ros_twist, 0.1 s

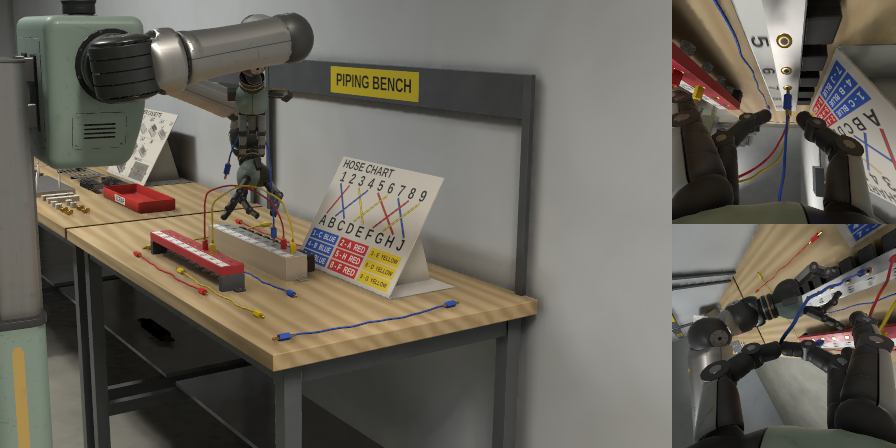R 532 312 358, 24 63 -74, -27 -69 -67, 0, tips 0 -12 129, 23 79 145, 0 3 131, -23 78 145. L 574 336 136, -3 -65 -76, 100 -5 0, 28, tips 0 24 145, 23 -100 131, 0 -22 146, -23 -100 131. Base. Camera -364 -1832 608, 46 86 -21, 88 -47 0

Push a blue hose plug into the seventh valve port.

right_twist: {linear: {x: 0.004, y: -0.003, z: -0.029}, angular: {x: 0.00, y: 0.00, z: 0.00}}
right_gripper: {position: 0.000}
right_thumb: {thumb_x: 0.000, thumb_y: 0.000, thumb_z: 0.000}
right_index: {index_x: 0.000, index_y: 0.000, index_z: 0.000}
right_middle: {middle_x: 0.000, middle_y: 0.000, middle_z: 0.000}
right_ring: {ring_x: 0.000, ring_y: 0.000, ring_z: 0.000}
left_twist: {linear: {x: 0.000, y: 0.000, z: 0.000}, angular: {x: 0.00, y: 0.00, z: 0.00}}
left_gripper: {position: 0.028}
left_thumb: {thumb_x: 0.000, thumb_y: 0.000, thumb_z: 0.000}
left_index: {index_x: 0.000, index_y: 0.000, index_z: 0.000}
left_middle: {middle_x: 0.000, middle_y: 0.000, middle_z: 0.000}
left_ring: {ring_x: 0.000, ring_y: 0.000, ring_z: 0.000}
cmd_vel: {linear: {x: 0.000, y: 0.000}, angular: {z: 0.00}}
